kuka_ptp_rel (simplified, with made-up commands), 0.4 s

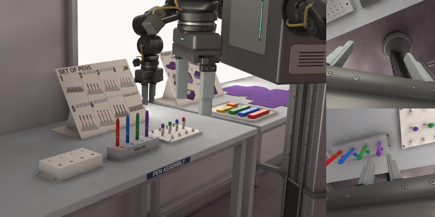R joints 69 93 -95 127 -68 -15 -3, 259 -518 1041, 1 0 -100, -83 -56 0, 26. L joints -31 134 26 119 -60 25 148, 435 414 1271, 0 0 -100, 0 -100 0, 110. Torso joints 936. Base. Camera 730 1197 1465, -29 -93 -25, -96 29 3

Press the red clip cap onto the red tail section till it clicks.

R: PTP_REL {A1 3.96, A2 13.22, A3 -7.65, A4 -3.07, A5 5.05, A6 2.46, A7 -16.84}
L: PTP_REL {A1 -0.42, A2 -0.10, A3 -0.14, A4 -0.26, A5 0.19, A6 -0.26, A7 -0.25}
SET_torso({t1 2.0})
